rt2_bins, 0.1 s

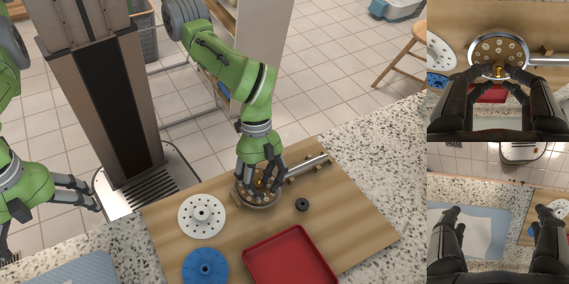R 441 -254 1043, 0 0 -100, 0 100 0, 126, tips 18 -74 147, 18 74 147, -18 74 147, -18 -74 147. L 545 142 919, 37 -5 -93, 14 99 0, 18, tips 18 17 147, 18 -17 147, -18 -16 146, -18 16 146. Camera 759 -141 1531, -50 34 -80, 56 83 1

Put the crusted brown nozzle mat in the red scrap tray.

0 128 128 128 128 128 128 0 128 128 128 128 128 128 128 128 128 128 128 128 128 128 128 128 128 128 227 128 128 128 128 129 128 128 128 128 128 128 128
